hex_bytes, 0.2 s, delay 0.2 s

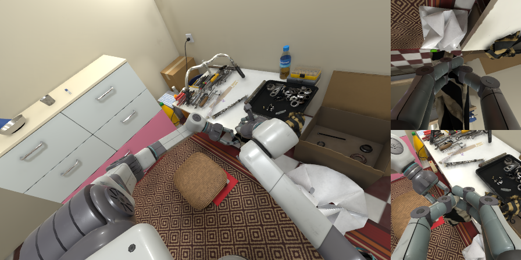R 19 476 405, -22 58 79, 96 -3 29, 0, tips 0 -4 145, 12 2 147, -12 6 145. L -40 669 467, 71 66 -23, 50 -25 83, 0, tips 0 2 145, 12 4 144, -12 -3 148. Camera 1123, -28 71 65, 93 36 0

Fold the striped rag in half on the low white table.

77A8108587F9802828FFF80080080080080080080080080089C84878B84C8BE835FFF800800800800800800800800800
